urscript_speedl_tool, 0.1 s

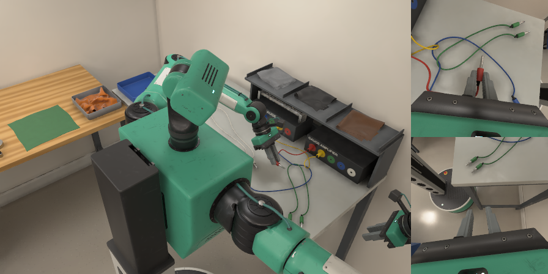R 493 908 638, -45 80 39, 67 1 74, 26. L 272 966 1019, 40 81 -43, -72 -2 -70, 13. Base. Camera 1891, 0 64 77, 100 0 0

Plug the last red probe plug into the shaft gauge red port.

speedl(in_tool([0.000, 0.000, 0.000, 0.00, 0.00, 0.00]), a=5) # right
rq_move(196) # right
speedl(in_tool([-0.035, -0.054, -0.038, 0.39, 0.01, -0.54]), a=5) # left
rq_move(239) # left
set_base([0.000, 0.000, 0.00])
